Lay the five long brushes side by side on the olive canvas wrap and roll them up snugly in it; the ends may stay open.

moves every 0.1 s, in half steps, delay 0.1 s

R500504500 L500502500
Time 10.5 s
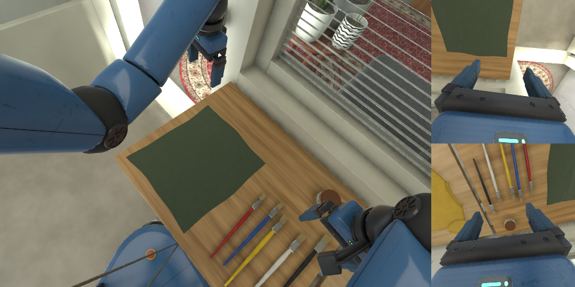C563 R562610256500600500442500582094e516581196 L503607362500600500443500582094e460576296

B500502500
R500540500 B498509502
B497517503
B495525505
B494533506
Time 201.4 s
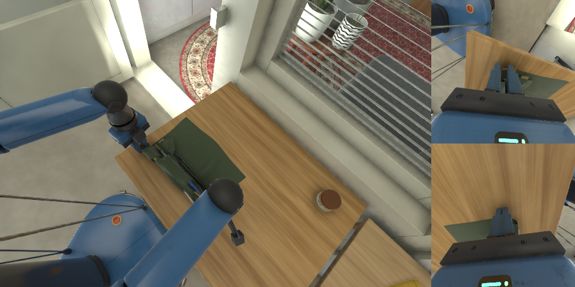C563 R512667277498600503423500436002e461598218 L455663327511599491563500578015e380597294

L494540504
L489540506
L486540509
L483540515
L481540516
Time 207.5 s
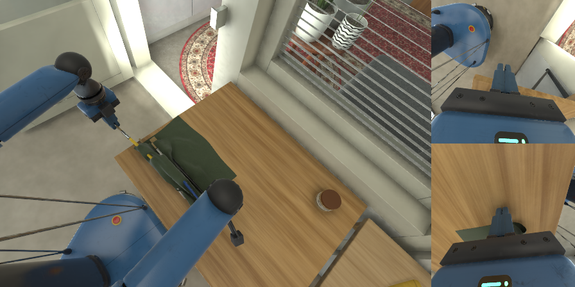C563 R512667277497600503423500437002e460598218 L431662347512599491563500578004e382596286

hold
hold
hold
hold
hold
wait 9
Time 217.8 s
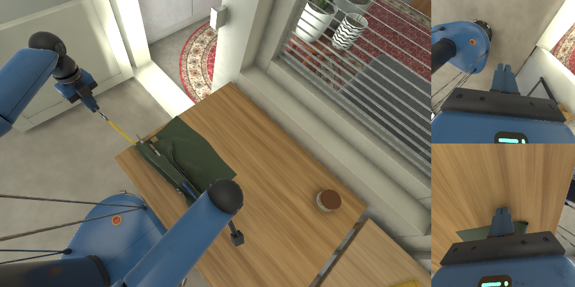C563 R512667278497600503423500437002e461598218 L411662363511599491563500578004e389597291

L493540508
L496540505
L497540503
hold
hold
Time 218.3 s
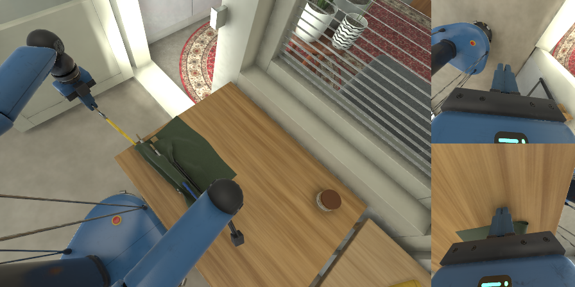C563 R512667278497600503423500437002e460598218 L410662365511599491563500578004e389597292

L500540500
hold
hold
hold
hold
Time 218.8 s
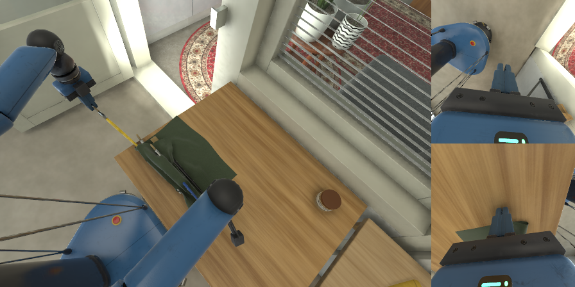C563 R512667277498600503423500437002e461598218 L410663365511599491563500578004e389597292

hold
hold
hold
hold
hold
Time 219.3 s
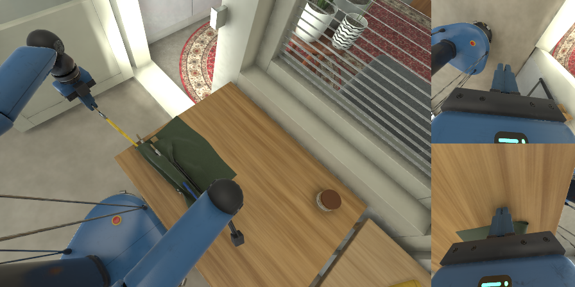C563 R512667277497600503423500437002e461598218 L410663365511599491563500578004e389597292

hold
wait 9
L497538501
L495538502
L493538506
L493540508
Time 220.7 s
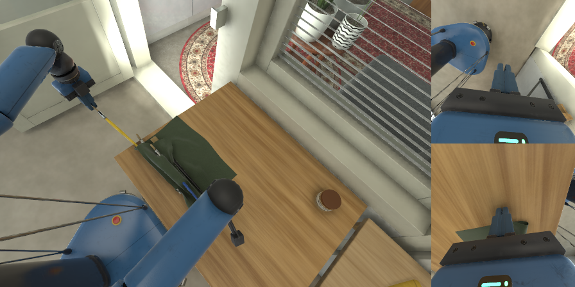C563 R512667277497600503423500437002e461598218 L409662365511599491563500578004e389597292

L491540507
L490538509
L489538511
L487538512
L487538510
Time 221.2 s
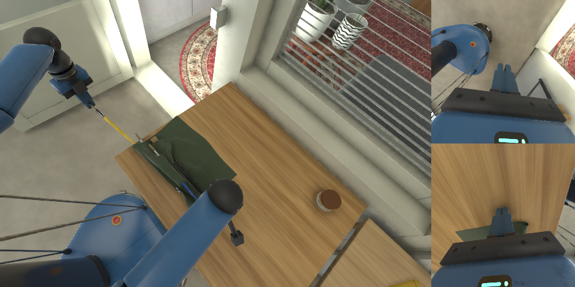C563 R512667278497600503423500437002e460598218 L407662367511599491563500578004e390597294

L490540509
L491540507
L491540507
L491540507
L491540507
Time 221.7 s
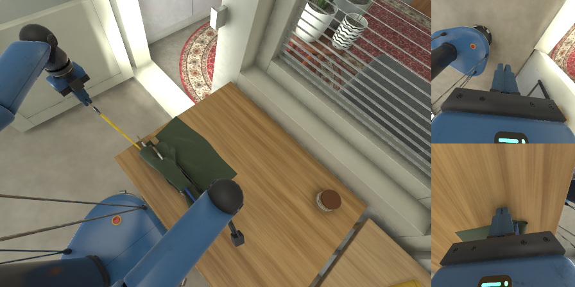C563 R512667277498600503423500437002e461598218 L404662369511599491563500578004e390597296

L491540507
L491540507
L491540507
L493540506
L493540506
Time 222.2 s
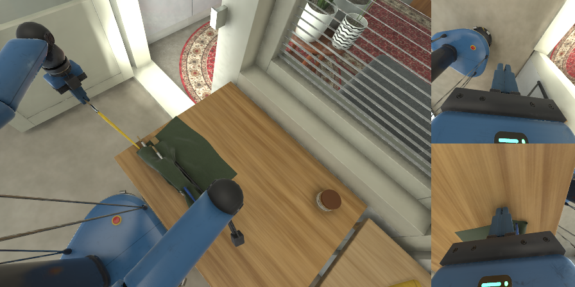C563 R512667277498600503423500437002e461598218 L402663371511599491563500578004e390598297

L491538507
L491538507
L491540505
L493540506
L496538505
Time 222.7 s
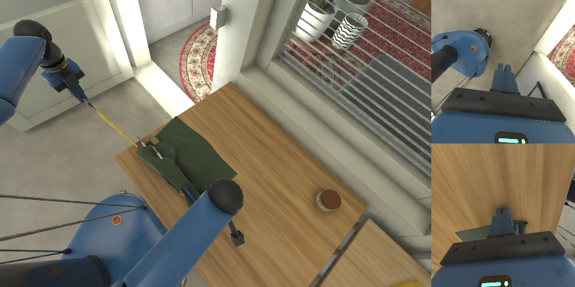C563 R512667277498600503423500437002e461598218 L399663373511599491563500578004e391598299

hold
hold
hold
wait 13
L500538500
L502526501
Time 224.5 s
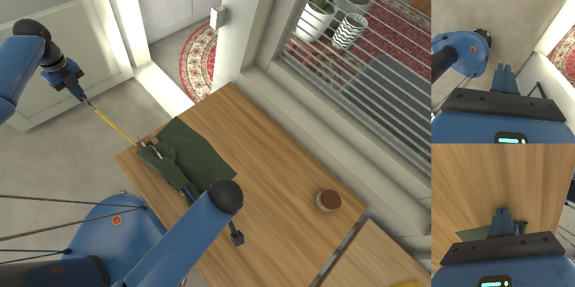C563 R512667277498600503423500437002e461598218 L399662373511599491563500578004e391598300

L505510504
L507504505
L509502506500502500500
L515500506
L519500507500502500500
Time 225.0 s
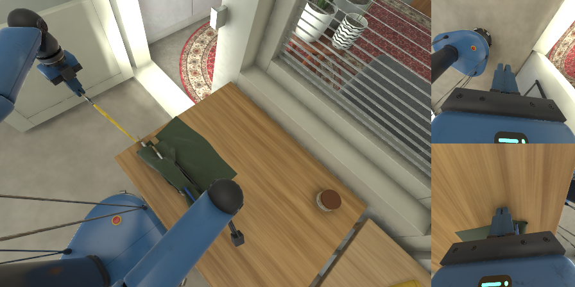C563 R512667277498600503423500437002e461598218 L401655374511599491563500577004e391598300

L528504507500504500500
L535506505
L542506503498504499500
L548508504498506499500
L555512502500506500500
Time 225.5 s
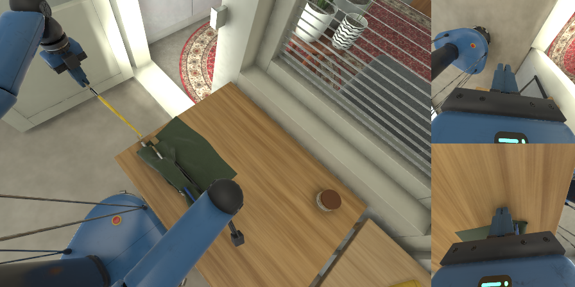C563 R512667277498600503423500437002e461598218 L409645376510599491565500576004e391598302

L560516500501506498500
L567522499499506497500
L571528496498506499500
L575532491500506500500
L578534488501506498500
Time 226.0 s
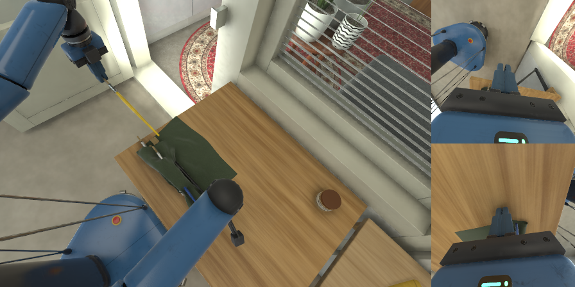C563 R512667277498600503423500437002e461598218 L426639376509599490570500572004e393597307

L580538482501506498500
L580544478499506497500
L578546477499506497500
L573546477500506500500
L569550473500504500500
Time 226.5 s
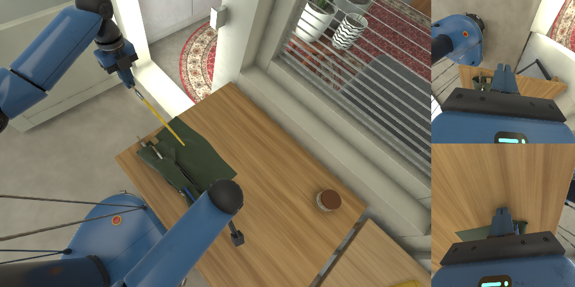C563 R512667277498600503423500437002e461598218 L448640370509599490574500568004e398597311

L565554472499504497500
L559556471
L552556471501502498500
L546556471500502500500
L541556473500502500500
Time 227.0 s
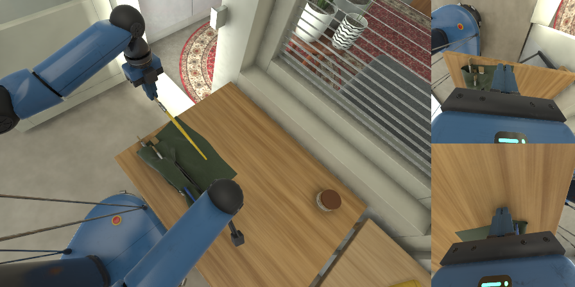C563 R512667277498600503423500437002e461598218 L465643363509599490576500565004e403596312

L536556475
L530556478
L523554479
L516550481
L507546488
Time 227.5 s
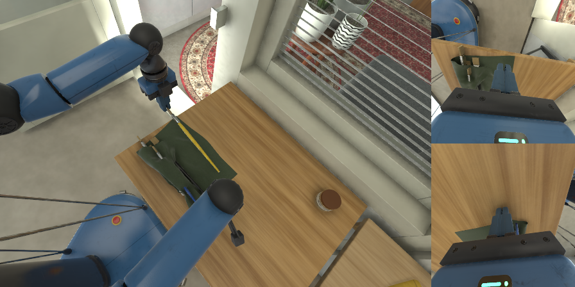C563 R512667277498600503423500437002e461598218 L474648356509599490577500564004e406595312

hold
hold
hold
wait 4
L500546494
L500556485500498500500
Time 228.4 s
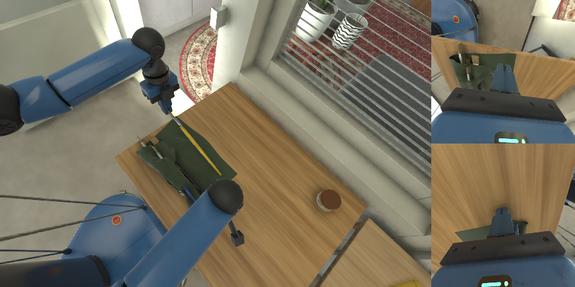C563 R512667277498600503423500437002e461598218 L475649354509599490577500564004e406595312

L497566480500496500500
L496572477498496499500
L496578477498496499500
L497582481500496500500
L498578488
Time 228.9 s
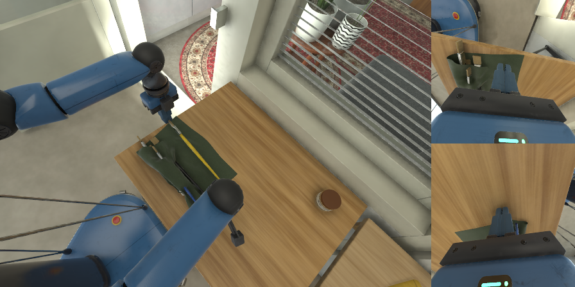C563 R512667277498600503423500437002e461598218 L474657349509599489575500567004e404596310

L498572493501498498500
L500566496
L501558498
L502548501
hold
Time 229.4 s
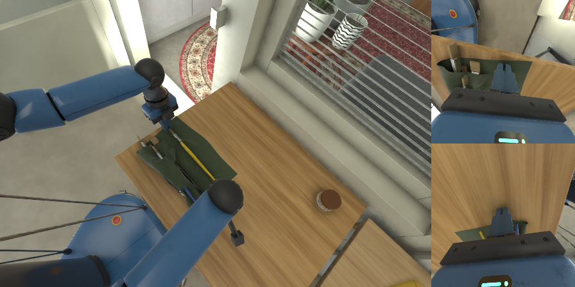C563 R512667277498600503423500437002e461598218 L474665347510599490573500568004e404596309

hold
hold
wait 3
L495540507
L492540514
L488540519
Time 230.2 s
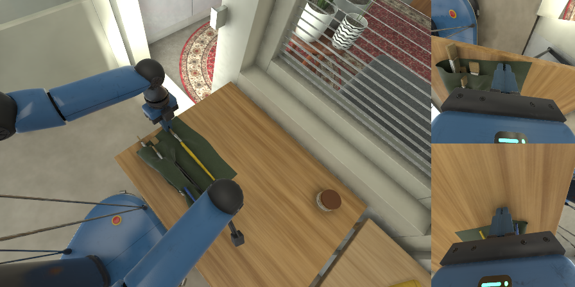C563 R512667277498600503423500437002e461598218 L474665348510599490574500568004e404596309

L487540521500500500522
L490540513
hold
hold
hold
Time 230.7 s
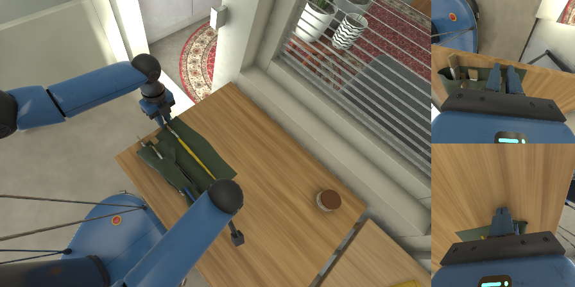C563 R512667277498600503423500437002e461598218 L471665352510599490573500568024e404596310

hold
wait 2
L500536500
L500522500
L497508497
L491498490
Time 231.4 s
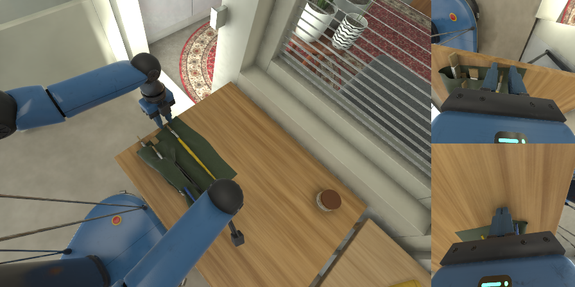C563 R512667277498600503423500437002e461598218 L471664352510599490573500568026e403596310

L488494482501502503500
L483496472
L481500460501502503500
L482508454501504503500
L482516448501504503500
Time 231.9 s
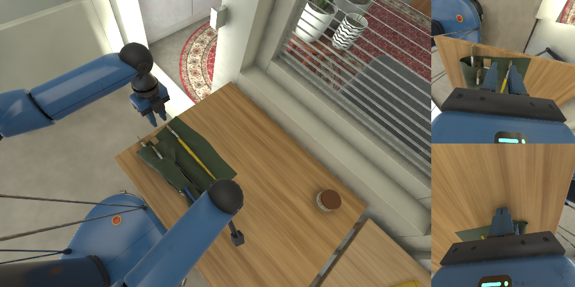C563 R512667277498600503423500437002e461598218 L468652346509599491574500567026e397597305

L483528444503504503500
L489538446503504503500
L496550451
L502558458502502501500
L507560466503502503500
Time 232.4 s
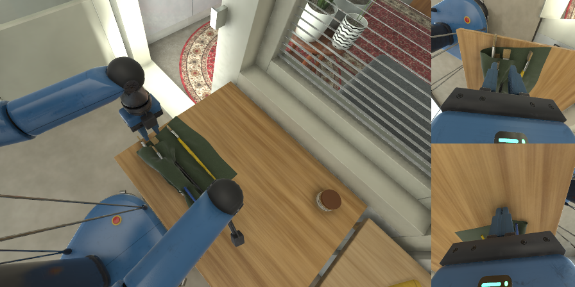C563 R512667277498600503423500437002e461598218 L464650331506600493576500564026e389598299

L508560475
L505552487
L501544496
hold
hold
hold
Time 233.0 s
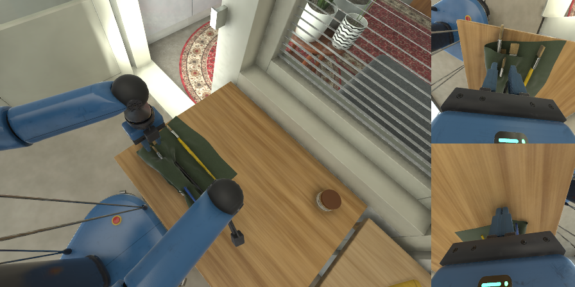C563 R512667277498600503423500437002e461598218 L465654326504600495577500564026e389598299

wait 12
L500540500500500500496
L503544499
L504548495
L505548493500500500506
L504548495
L504548495
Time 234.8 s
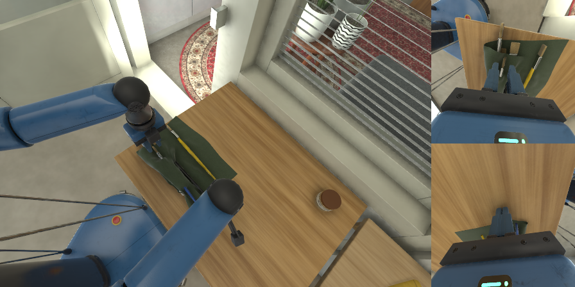C563 R512667277498600503423500437002e461598218 L466655325504600494577500564022e389598299

L504548495
L504550495
L504550495500500500503
L503550497
L503550497500500500495
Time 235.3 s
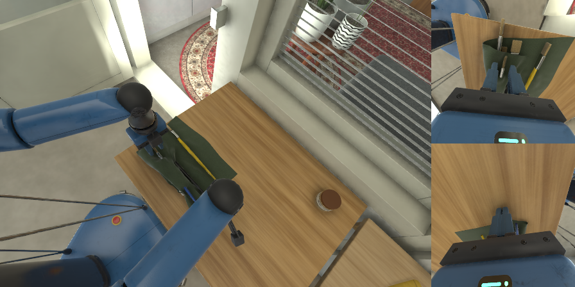C563 R512667277498600503423500437002e461598218 L467658324504600494577500564025e390598300

L503550497
L503550497
L503550497
L501550498
L500548500
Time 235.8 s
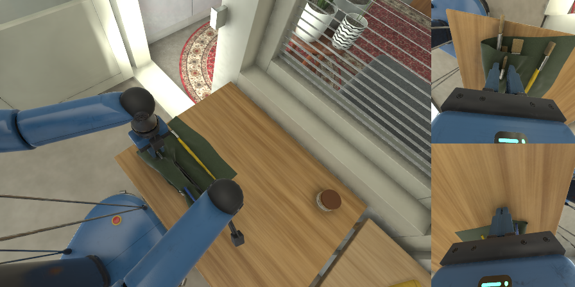C563 R512667277498600503423500437002e461598218 L468661323504600494577500564020e391598300

L498546499
hold
hold
hold
hold
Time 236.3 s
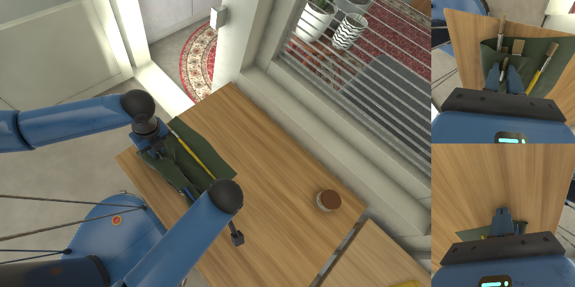C563 R512667277498600503423500437002e461598218 L468662323504600494577500564020e391598300

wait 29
L501540498
L504542495
L507542492
L507542494
L503544497
hold
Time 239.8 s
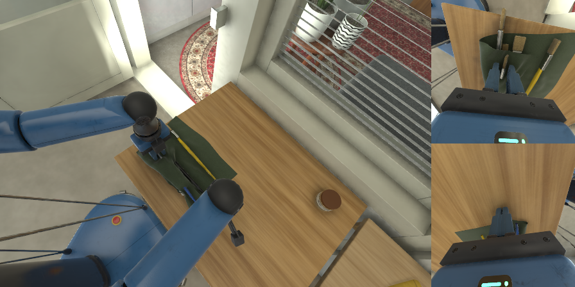C563 R512667277498600503423500437002e461598218 L469662322504600494577500564020e391598300

hold
L498542499
hold
hold
hold
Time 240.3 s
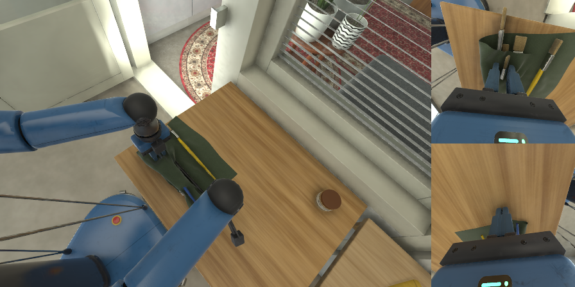C563 R512667277498600503423500437002e461598218 L469663322504600494577500564020e391598300

hold
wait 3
L502540501500500500492
L502538501500500500480
hold
hold
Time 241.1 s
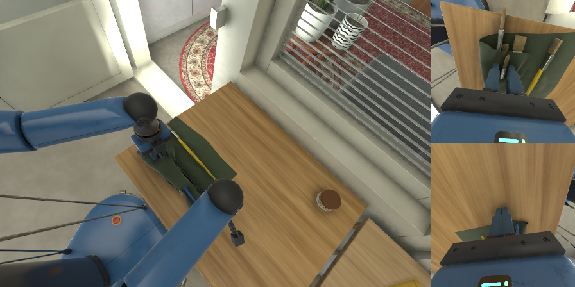C563 R512667277498600503423500437002e461598218 L469663322504600494577500564017e392598300

hold
hold
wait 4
L500536504502498501500
L499530508504498501500
L499526513504498501500
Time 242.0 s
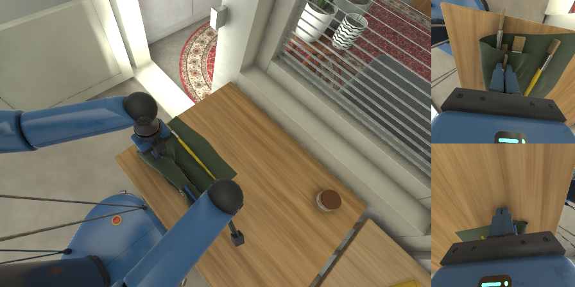C563 R512667277498600503423500437002e461598218 L469662322504600495577500564007e392598300

L495526517503498503500
L495528519503498503500
L493532517
L496536511502498501500
L497540503
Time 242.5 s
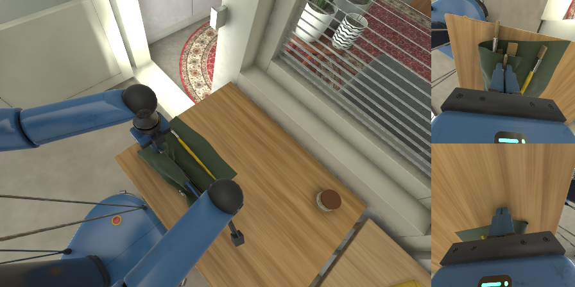C563 R512667277498600503423500437002e461598218 L468659326503600497576500566007e392598301

hold
L500540500
hold
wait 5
L497540501
L494540504
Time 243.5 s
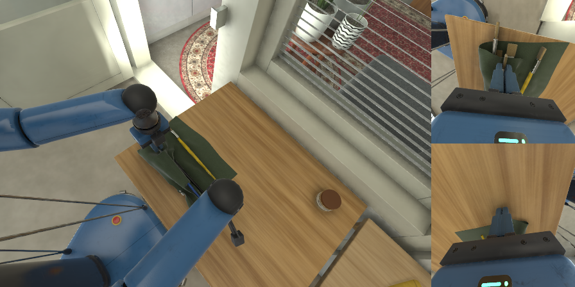C563 R512667277498600503423500437002e461598218 L468660327502600498575500566007e392598300

L493538508
L492538510
L492540510
L490540509
L489540511
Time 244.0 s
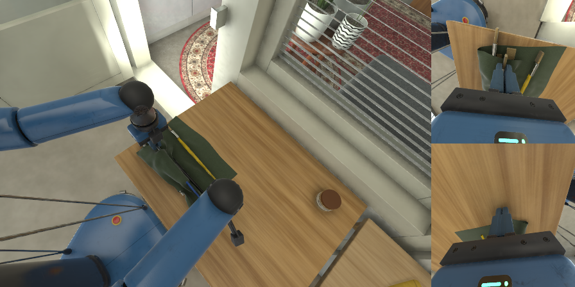C563 R512667278497600503423500437002e461598218 L466659329503600497575500566007e391598300

L491540512
L491540512
L491540512
L491540512
L489540511
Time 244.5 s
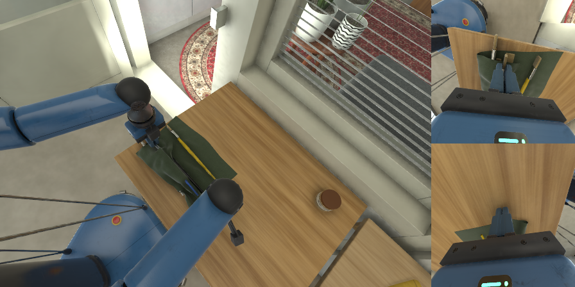C563 R512667278497600503423500437002e461598218 L465660331503600497575499566007e390598300

L489540513
R500504500500500500500 L500504500500500500500
hold
hold
L497540501
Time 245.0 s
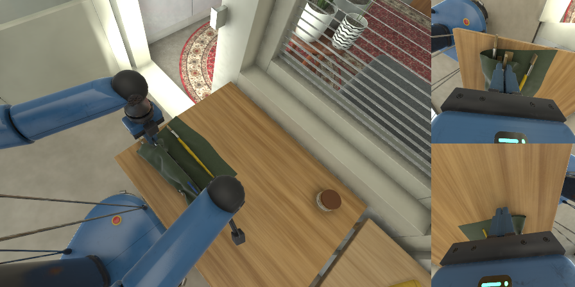C563 R512662278497600504423500437002e460598218 L464655331504600496576499566007e389598299

hold
hold
hold
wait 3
L497542507503500503500
L494542510
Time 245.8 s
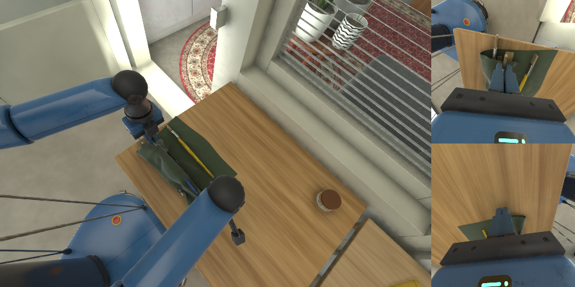C563 R512663278497600504423500437002e460598218 L464655331504600496576500565007e389598299

L492542510
L489542511
L489544511
L491544512503498503500
L490544513
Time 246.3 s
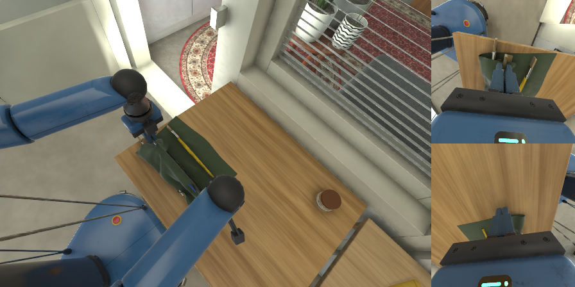C563 R511662279497600504423500436002e460598218 L463656333503600496576500565007e389598299

L488544515
L488544515
L486544514
hold
hold
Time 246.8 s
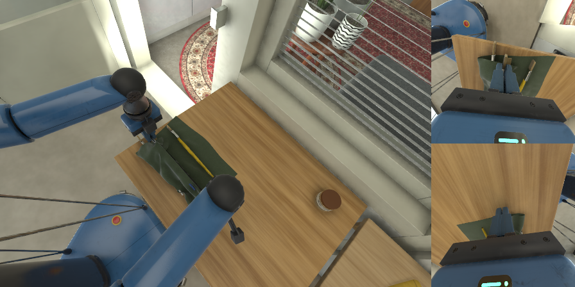C563 R511662279496600505423500436002e460598218 L462657334504600496576500566007e389598299

hold
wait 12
R507534488 L492542510
R505528487 L493542506
R503520486 L494540504
R501514487 L497540503
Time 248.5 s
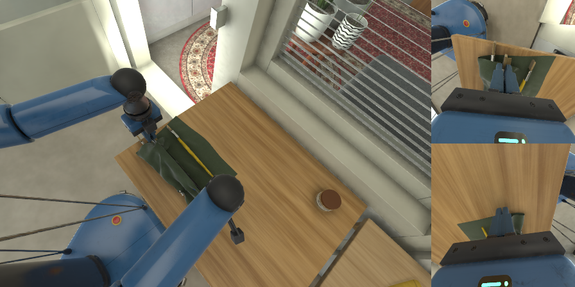C563 R511661279496600505423500436002e460598217 L463657334504600496575500566007e390598299

R498508488 L497542501
R495502491 L500542500
R491500496 L503538497
R487502499
R487506501
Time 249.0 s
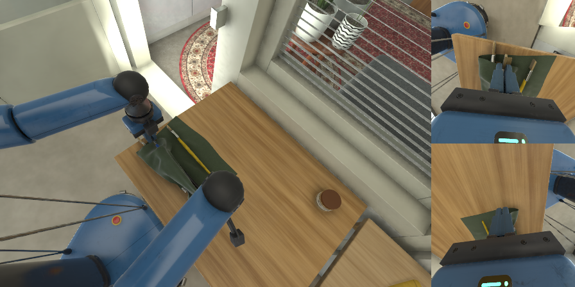C563 R509652277497600504423500437002e458598215 L463657333502600498575500566007e390598300

R488510502 L500540500
R490518503
R493526502
R496532500
hold
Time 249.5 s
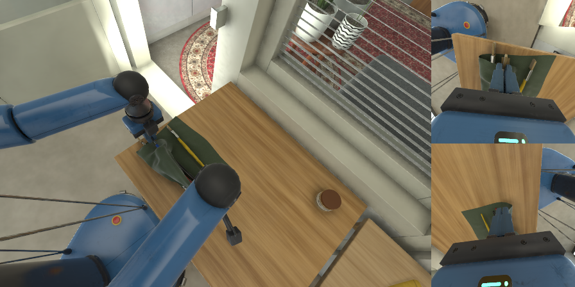C563 R506645278497600503423500437002e457598215 L463657333502600498575500566007e390598300

hold
hold
L498538499500494500500
L497538497500488500500
L493538495500482500500
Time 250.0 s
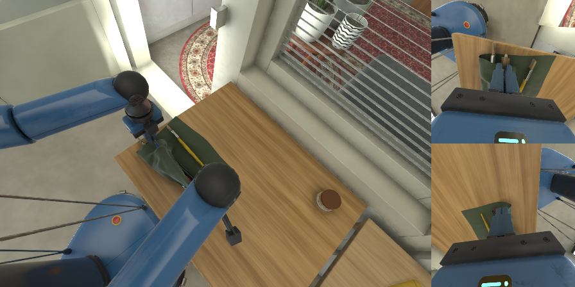C563 R506645278497600503423500437002e457598214 L463657333502600498574500567007e390598300

L492538493500474500500
L493538491500470500500
L493538491500468500500
L492538488500468500500
L492540488500466500500
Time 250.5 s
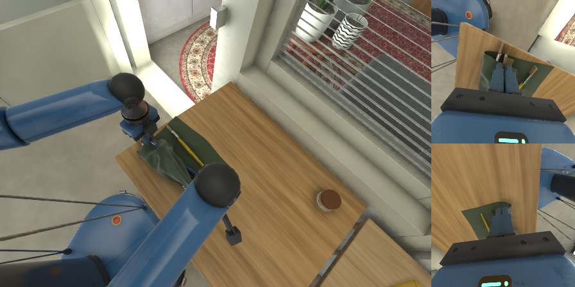C563 R506645278497600503423500437002e457598214 L461656331502600498556500583007e387598298

L494538489500466500500
L496538488500468500500
L495538490500472500500
L497538492500476500500
L495538496500486500500
